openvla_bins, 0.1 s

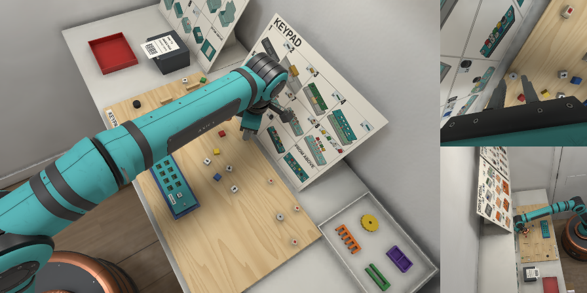R 82 -47 780, -7 48 87, -25 84 -48, 32. Camera 721, 7 -48 -87

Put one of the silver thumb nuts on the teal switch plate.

128 131 133 128 128 128 75
